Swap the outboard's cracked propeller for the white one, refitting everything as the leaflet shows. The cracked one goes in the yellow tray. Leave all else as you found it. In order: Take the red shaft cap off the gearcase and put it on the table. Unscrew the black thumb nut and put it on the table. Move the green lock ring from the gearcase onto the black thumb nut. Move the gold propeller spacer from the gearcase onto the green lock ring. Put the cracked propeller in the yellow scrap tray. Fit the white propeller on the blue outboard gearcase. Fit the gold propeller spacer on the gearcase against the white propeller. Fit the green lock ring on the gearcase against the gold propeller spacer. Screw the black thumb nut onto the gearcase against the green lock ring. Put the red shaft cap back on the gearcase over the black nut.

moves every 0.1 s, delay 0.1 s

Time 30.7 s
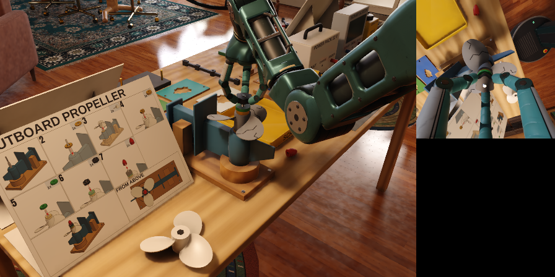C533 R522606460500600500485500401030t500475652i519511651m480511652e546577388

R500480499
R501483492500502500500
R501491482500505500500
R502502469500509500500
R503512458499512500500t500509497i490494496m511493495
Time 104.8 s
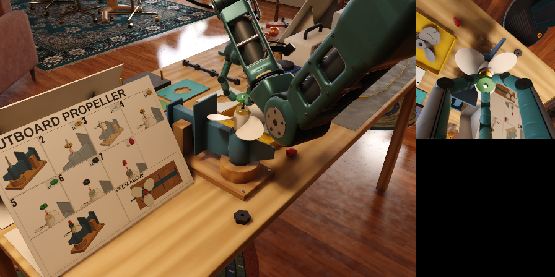C533 R523607460500600500440500420029t500478651i519511652m479512652e539583396

R500506500i487496494m514493494
R500506500i487496495m514493494
R500506500i487496495m514493494
R500505500i487496495m514493494
R500505500i487496495m514493494
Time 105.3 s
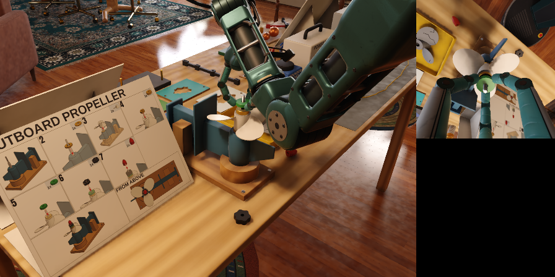C533 R523611460500600500440500420029t500478651i519511652m479512652e540584395

R500506500i487496495m514493494
R500506500i487496495m514493494
Ri487496495m514493494
Ri487496495m514493494
Ri487496495m514493494
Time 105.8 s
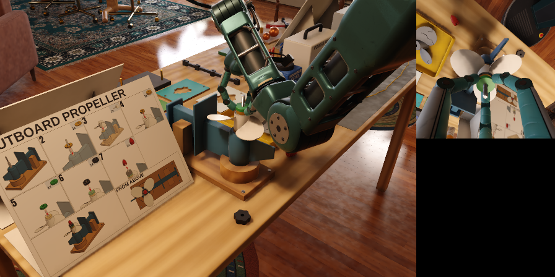C533 R523613460500600500440500420029t500478651i519511652m479512652e540585394

Ri487496495m514493494
Rt500506498i490497496m511494496
R500501500t500502499i496499499m504498499
Rt500499500i501500500m499500500
Rt500499500i501501500
Rt500498500i502501500m499501500
Rt500498500i502501500m498501500
Rt500494500i506503500m495503500
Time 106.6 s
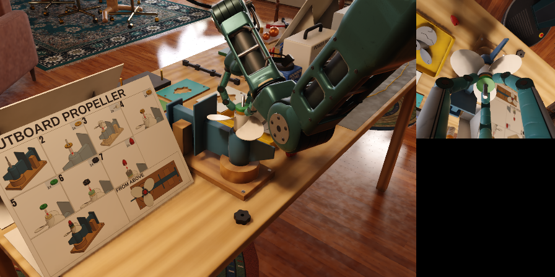C533 R523613460499600500440500420033t500476652i521512652m478513652e540585394

Rt500491500i509505500m492505500
hold
Rt500495500
hold
R500500500
